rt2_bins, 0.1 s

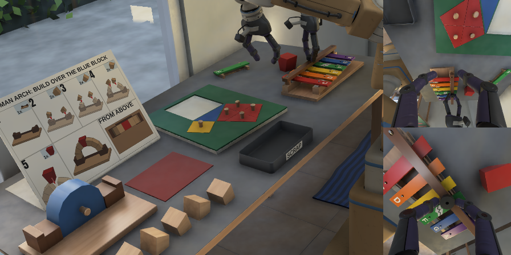R 399 -83 82, 0 0 -100, 73 -69 0, 31, tips 0 -24 146, 0 23 146. L 400 210 183, -2 -29 -96, 100 -8 0, 41, tips 0 29 146, 0 -29 146. Base. Camera -377 1477 749, 58 -67 -46, -79 -60 -13

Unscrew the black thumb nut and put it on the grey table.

0 128 128 128 128 128 85 167 128 128 128 128 128 128 128 128 128 128 128 128 171 128 128 128 128 128 128 128 128 128
